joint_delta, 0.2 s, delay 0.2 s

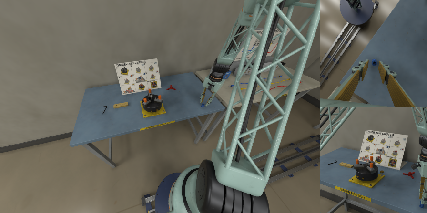R joints 33 39 117 0 23 27, 598 -368 66, 0 0 -100, 87 50 0, 42. Torso joints 167. Camera 56 190 745, 65 -17 -74, -26 -97 0

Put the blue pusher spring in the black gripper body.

R496512500496493502500
